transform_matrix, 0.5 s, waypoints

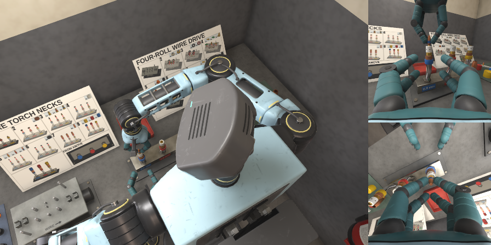R 372 115 180, 0 0 -100, 42 91 0, 7, tips 18 -9 132, 19 15 131, -19 8 131, -19 -8 131. L 290 151 120, 90 -38 22, -39 -92 0, 42, tips 19 29 131, 19 -30 132, -19 -29 131, -19 29 131. Base. Camera -88 165 1079, 45 -23 -86, -49 -87 -2
right matrix: -0.909 0.416 0.002 0.372 0.416 0.909 0.000 0.115 -0.002 0.001 -1.000 0.180; gripper: 0.007; thumb: 0.018 -0.009 0.132; index: 0.019 0.015 0.131; middle: -0.019 0.008 0.131; ring: -0.019 -0.008 0.131
left matrix: -0.201 -0.390 0.899 0.290 0.086 -0.921 -0.380 0.151 0.976 0.001 0.219 0.120; gripper: 0.042; thumb: 0.019 0.029 0.131; index: 0.019 -0.030 0.132; middle: -0.019 -0.029 0.131; ring: -0.019 0.029 0.131
base: 0.000 0.000 0.000

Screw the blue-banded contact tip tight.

right gripper: 0.000; thumb: 0.018 0.008 0.123; index: 0.019 -0.008 0.121; middle: -0.019 -0.012 0.119; ring: -0.019 0.014 0.119
left matrix: -0.201 -0.390 0.899 0.290 0.086 -0.921 -0.380 0.151 0.976 0.001 0.218 0.120; index: 0.019 -0.029 0.131; middle: -0.019 -0.028 0.131
